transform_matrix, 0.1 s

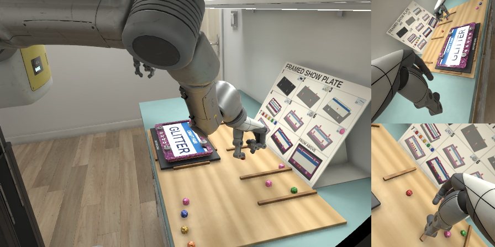R 676 -153 66, 0 0 -100, 94 35 0, 14, tips 16 29 122, 18 72 124, 7 47 80, -11 44 71. L 431 386 211, 0 0 -100, -71 71 0, 18, tips 16 -27 122, 17 -75 124, 7 -47 80, -11 -43 72. Base. Camera 364 -862 500, 17 91 -39, 98 -21 -7
right matrix: -0.348 0.937 0.000 0.676 0.937 0.348 0.000 -0.153 0.000 0.000 -1.000 0.066; gripper: 0.014; thumb: 0.016 0.029 0.122; index: 0.018 0.072 0.124; middle: 0.007 0.047 0.080; ring: -0.011 0.044 0.071
left matrix: -0.705 -0.709 -0.004 0.431 -0.709 0.705 0.001 0.386 0.003 0.003 -1.000 0.211; gripper: 0.018; thumb: 0.016 -0.027 0.122; index: 0.017 -0.075 0.124; middle: 0.007 -0.047 0.080; ring: -0.011 -0.043 0.072
base: 0.000 0.000 0.000

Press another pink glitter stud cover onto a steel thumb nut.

right matrix: -0.347 0.938 0.000 0.690 0.938 0.347 0.000 -0.204 0.000 0.000 -1.000 0.062; thumb: 0.016 0.030 0.122
left matrix: -0.705 -0.709 -0.004 0.431 -0.709 0.705 0.002 0.387 0.002 0.004 -1.000 0.211; thumb: 0.015 -0.027 0.122; index: 0.017 -0.074 0.124; middle: 0.006 -0.047 0.081
